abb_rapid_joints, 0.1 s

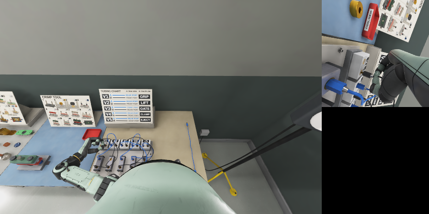R joints -73 29 53 -71 -92 24, 448 422 108, 45 -80 -41, 87 49 1, 0, tips 23 48 127, 26 62 130, 8 54 75, -13 51 67. Torso joints 705. Base. Head 0 49. Camera 108 0 903, 66 0 -75, 0 -100 0
MoveAbsJ [-73.2,28.9,53.3,-70.9,-91.7,24.1], vmax, fine, tool0;
g_MoveTo 0.0;
Set_thumb [23.3,48.4,127.0];
Set_index [25.6,61.7,129.7];
Set_middle [8.1,54.1,75.4];
Set_ring [-13.5,51.4,67.0];
Set_torso [705.1];
Set_base [0.0,0.0,0.0];
Set_head [0.1,48.8];

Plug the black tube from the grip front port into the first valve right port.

MoveAbsJ [-72.8,28.8,53.1,-70.9,-91.3,24.2], vmax, fine, tool0;
g_MoveTo 0.1;
Set_thumb [25.9,69.4,113.8];
Set_index [29.6,41.5,115.4];
Set_middle [8.1,53.8,76.1];
Set_ring [-13.4,51.4,66.9];
Set_base [0.1,0.0,0.0];
